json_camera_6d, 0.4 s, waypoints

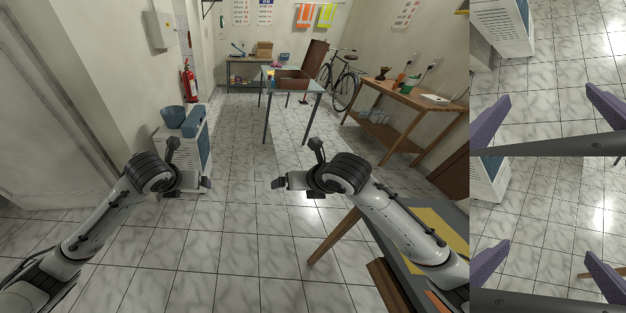R 202 100 536, 0 27 96, 100 0 0, 128. L -159 99 538, 0 27 96, 100 0 0, 128. Base. Head 0 40. Camera 1378, 0 -77 -64
{"right": {"position": [0.202, 0.100, 0.536], "rotation": [0.002, -0.964, 0.267, 1.000, 0.002, 0.002], "gripper": 0.128}, "left": {"position": [-0.159, 0.099, 0.538], "rotation": [0.000, -0.962, 0.273, 1.000, 0.000, 0.001], "gripper": 0.128}, "base": [0.000, 0.000, 0.000], "head": [0.001, 0.699]}

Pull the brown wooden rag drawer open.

{"right": {"position": [0.203, 0.100, 0.536], "rotation": [0.001, -0.964, 0.267, 1.000, 0.002, 0.001], "gripper": 0.128}, "left": {"position": [-0.158, 0.098, 0.539], "rotation": [0.000, -0.962, 0.272, 1.000, 0.000, 0.000], "gripper": 0.128}, "base": [0.000, 0.000, -0.233], "head": [-0.001, 0.699]}
